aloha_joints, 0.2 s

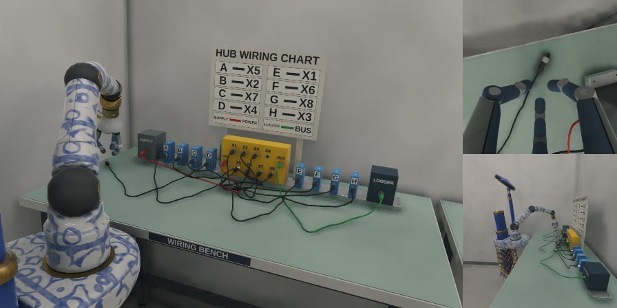R joints -48 46 -13 64 17 58 63, 525 443 77, 12 22 -97, 87 -50 -1, 29, tips 0 -22 147, 19 11 146, -19 11 147. Torso joints 472. Base. Camera -421 -706 545, 81 51 -31, 55 -83 6
[-0.844, 0.800, -0.219, 1.117, 0.293, 1.013, 1.103, 0.20, 0.000, -0.022, 0.147, 0.019, 0.011, 0.146, -0.019, 0.011, 0.147, 0.472, 0.000, 0.000, 0.000]

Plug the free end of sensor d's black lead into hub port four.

[-0.842, 0.808, -0.214, 1.143, 0.299, 0.973, 1.095, 0.20, 0.000, -0.023, 0.146, 0.020, 0.012, 0.147, -0.020, 0.011, 0.147, 0.472, 0.000, 0.000, 0.000]
